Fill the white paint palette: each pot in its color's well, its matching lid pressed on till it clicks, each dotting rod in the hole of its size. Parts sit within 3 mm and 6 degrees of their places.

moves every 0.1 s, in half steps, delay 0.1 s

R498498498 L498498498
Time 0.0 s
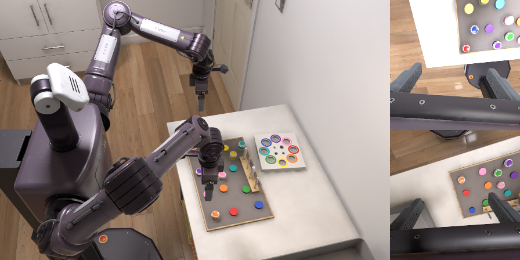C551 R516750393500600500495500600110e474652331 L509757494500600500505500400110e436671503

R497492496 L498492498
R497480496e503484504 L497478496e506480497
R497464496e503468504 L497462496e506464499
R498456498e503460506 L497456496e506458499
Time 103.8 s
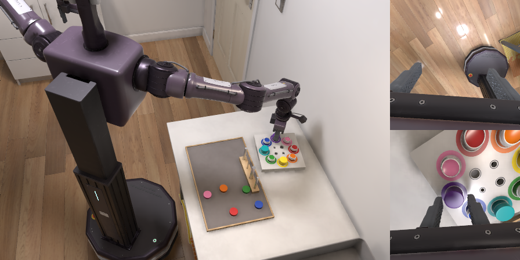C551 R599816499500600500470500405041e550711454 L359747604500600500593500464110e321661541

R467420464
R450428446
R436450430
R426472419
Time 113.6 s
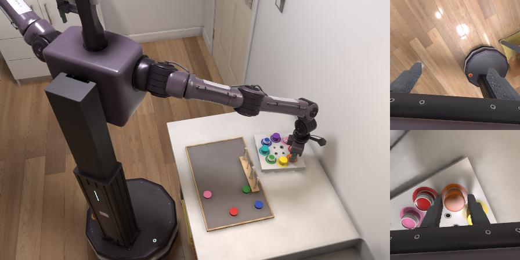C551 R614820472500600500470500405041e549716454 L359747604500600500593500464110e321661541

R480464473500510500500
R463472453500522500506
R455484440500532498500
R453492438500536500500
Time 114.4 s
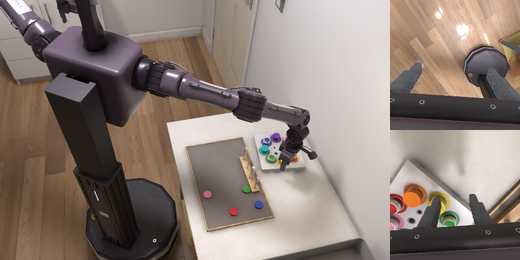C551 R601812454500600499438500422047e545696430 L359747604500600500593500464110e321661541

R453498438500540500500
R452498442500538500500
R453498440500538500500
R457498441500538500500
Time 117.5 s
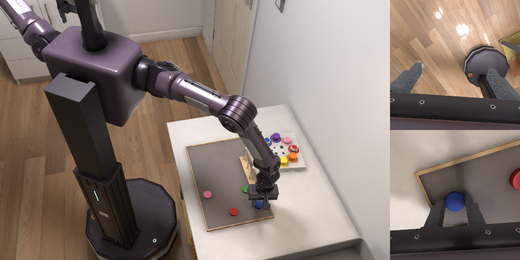C551 R572826414500600500400500496033e535690414 L359747604500600500593500464110e321661541

R506470501
R516454514
R528448530500502500500
R544460556500504500500
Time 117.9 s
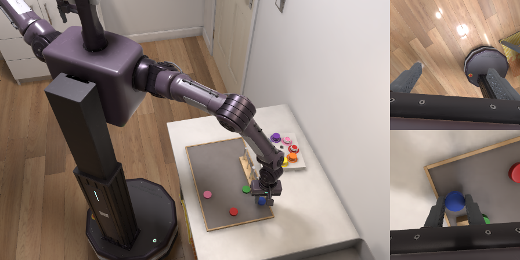C551 R575819417500600500400500496033e533686413 L359747604500600500593500464110e321661541

R553476577500506500500
R549486594500506500500
R540490599500506500500
R526494599500506500500
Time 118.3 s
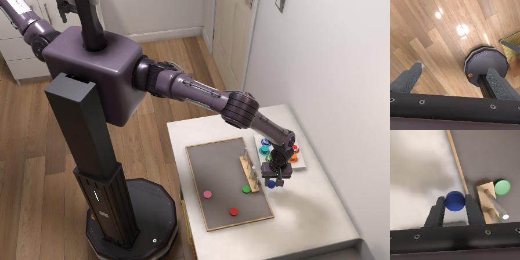C551 R585814432500600500400500500033e536688417 L359747604500600500593500464110e321661541

R512494599500508500500
R500494603500508500500
R492496604500506500500
R490498604500506500500
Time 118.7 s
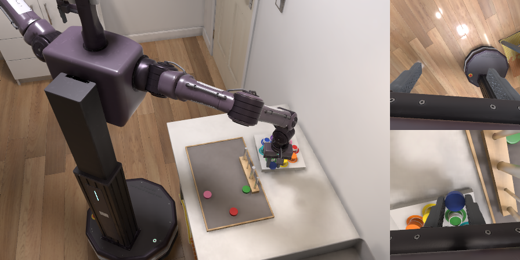C551 R589813457500600500400500506033e542693424 L359747604500600500593500464110e321661541

R490498604500506500500
R494498600500506500500
R497500593502506498500
R499500579502506498500
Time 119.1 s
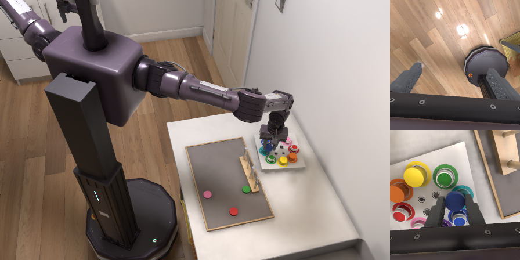C551 R588813480500600500401500510033e546700433 L359747604500600500593500464110e321661541

R502502560500504500500
R504508540
R501514520
R499508506
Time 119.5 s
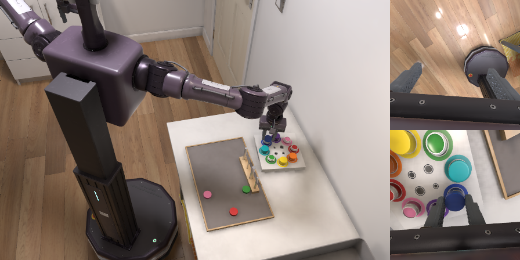C551 R588815493500600500401500513033e549706442 L359747604500600500593500464110e321661541

hold
hold
R498498498
hold
R498500500
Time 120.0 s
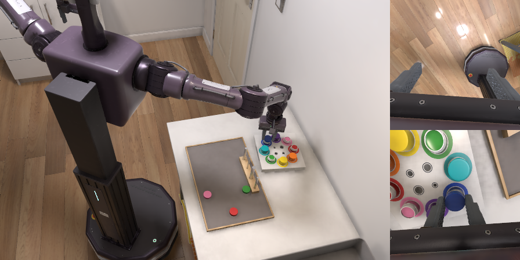C551 R588816493500600500401500513033e549706443 L359747604500600500593500464110e321661541

R496502501
R496504501
R498506500
R498506500
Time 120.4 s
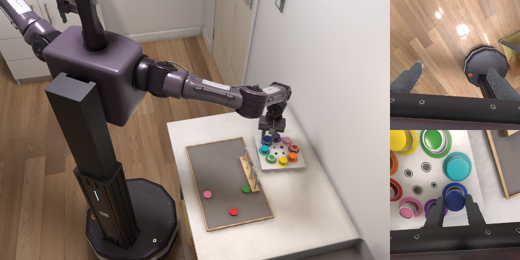C551 R588816493500600500401500513033e549707444 L359747604500600500593500464110e321661541

R498506500
R498508500
R496508499
R496506499
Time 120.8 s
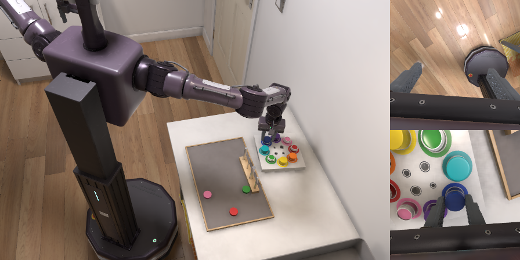C551 R588818494500600500401500513033e549708445 L359747604500600500593500464110e321661541

R496508499
hold
R496506499500500500514
R496504499500500500508
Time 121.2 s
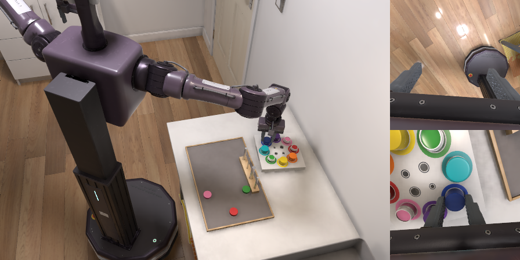C551 R588819494500600500401500513033e549708445 L359747604500600500593500464110e321661541

R497500496
hold
R498498498
hold
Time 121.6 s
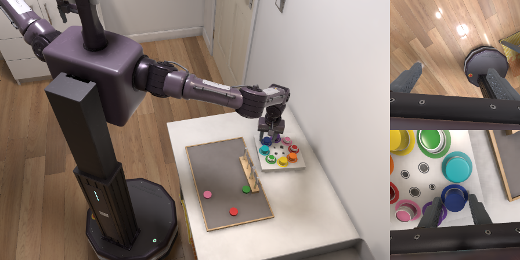C551 R588819493500600500401500513047e549708445 L359747604500600500593500464110e321661541

hold
hold
hold
R498484498
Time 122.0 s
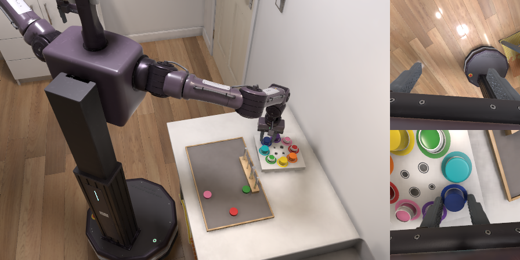C551 R588819493500600500401500513041e549708445 L359747604500600500593500464110e321661541

R494470497
R471468492500502500500
R443474486500504500506
R418482477500506500500
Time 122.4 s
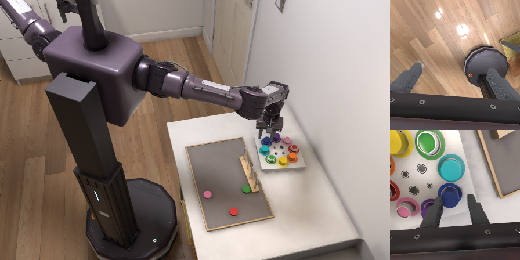C551 R584814493500600500401500514041e549705441 L359747604500600500593500464110e321661541

R405490469500508500500
R402496461500510502500e481476452 Le505498503
R405498457500512502500
R410498450500512500500
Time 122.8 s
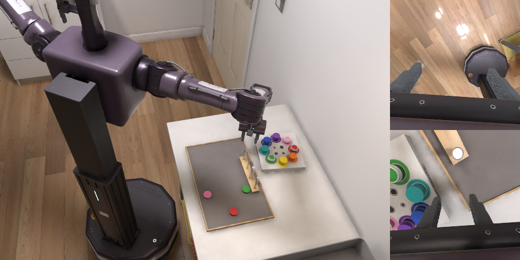C551 R563812486500600500402500521047e545698430 L359747604500600500593500464110e321661541

R413500438500510500500
R418500435502510500500
R421500428500512502500
R427500423500512502500
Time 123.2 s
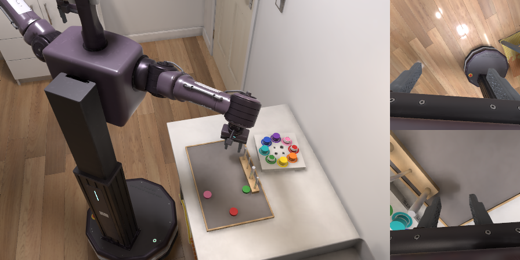C551 R545812472501600500404501529047e539691420 L359747604500600500593500464110e321661541

R432500419500510500500e462462461
R439500414500510500500e459460463
R447498410500510502500e455458466
R454500405500510500500e453458468
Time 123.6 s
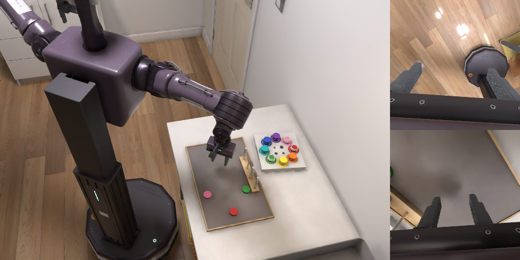C551 R530812454500600500407500537047e530682411 L359747604500600500593500464110e321661541

R462504404500510500500
R469508405500510500500
R474514413500508500500
R482522430500506500500e489500491
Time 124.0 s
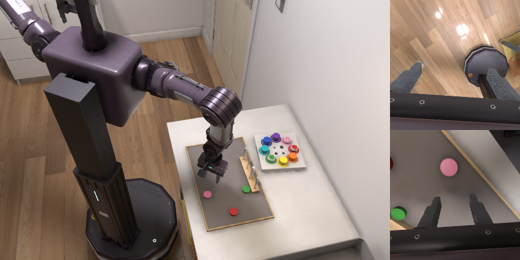C551 R522813434500600499410501544047e522674406 L358747604500600500593500464110e321661541

R489528447
R494530469
R496526486
R499514496
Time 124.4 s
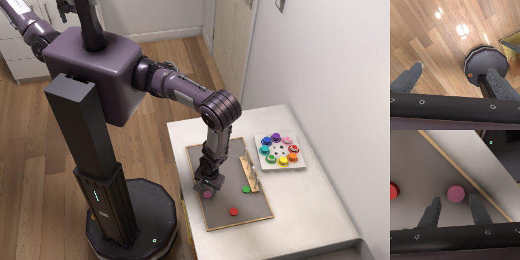C551 R520820424500600500411500546047e521676405 L359747604500600500593500464110e321661541

hold
hold
hold
R496516501
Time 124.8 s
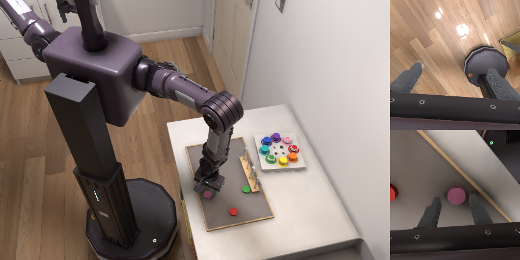C551 R520821424500600499411500546047e523678405 L359747604500600500593500464110e321661541

R496532501500500500477e530532516
R498530500e536528523
R498518500e525516519
Re512508511
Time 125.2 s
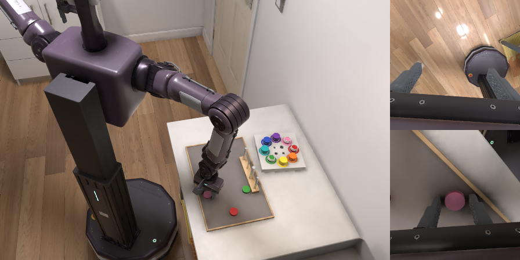C551 R520826424500600499411500546047e528682408 L359747604500600500593500464110e321661541

hold
hold
hold
R500500500
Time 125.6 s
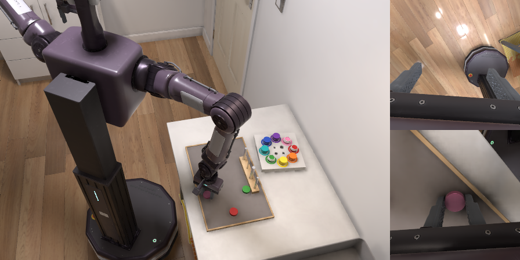C551 R519826424500600499411500546033e529683410 L359747604500600500593500464110e321661541

hold
hold
hold
hold
R500484498e498480502
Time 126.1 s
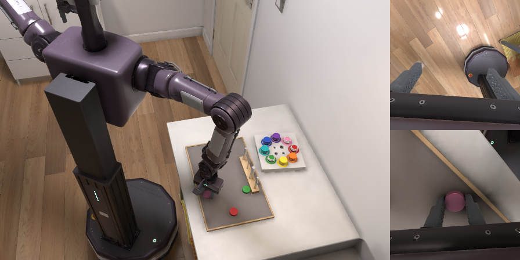C551 R520827425500600499411500546033e529683410 L359747604500600500593500464110e321661541

R500464498e493462505
R502440500e471440498
R507422507
R523410517500496500500
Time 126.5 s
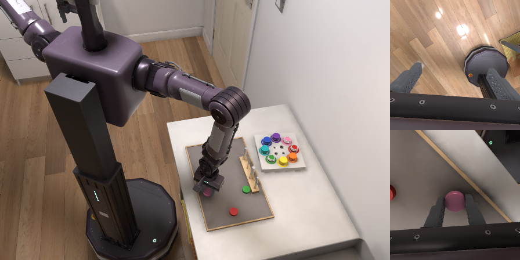C551 R520819425500600499411500546033e526675410 L359747604500600500593500464110e321661541

R538408529502492500500
R556426543500486502500
R573448557500480502500
R584472563500478500500
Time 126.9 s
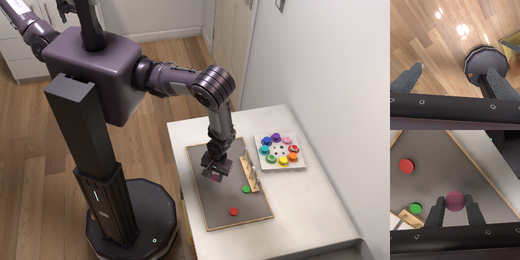C551 R528800431500600500408500540033e516659411 L358747604500600500593500464110e321661541

R588488564500476500500
R590498568500474500500e549536515
R590500568500474500500e551542517
R588500568502474498500
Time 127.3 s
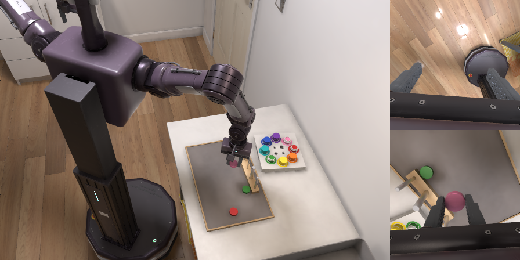C551 R547796446499600499403500522033e523662415 L359747604500600500593500464110e321661541

R586498569502474498500
R586498569500474498500
R586498569500476500500
R586498569500476500500
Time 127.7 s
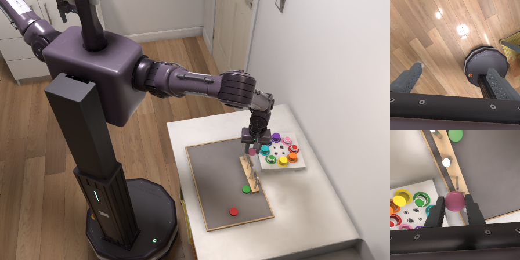C551 R567796462500600500400500502033e534672421 L359747604500600500593500464110e321661541

R586498567500474498500
R588498566500474498500
R588500566500474498500
R586506563500476498500
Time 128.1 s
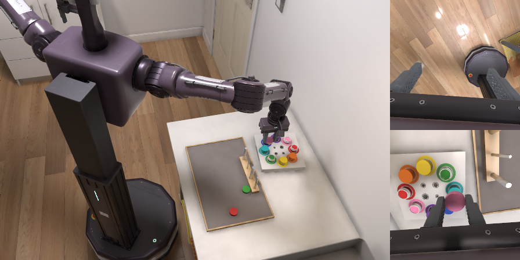C551 R587796477500600500401500483033e544687430 L359747604500600500593500464110e321661541

R578516556500478498500e525622577
R563530548500482498500e517602591
R551542545500486498500e508572602
R539552537498490498500e501546609
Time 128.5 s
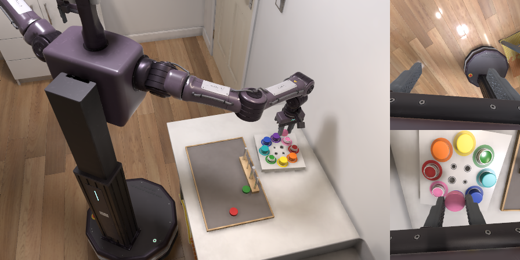C551 R604800490499600501406499467033e549711446 L359747604500600500593500464110e321661541

R530556526499494496500e498532601
R520552513e490528588
R512538500499498496500e487522566
R506522497e492514544
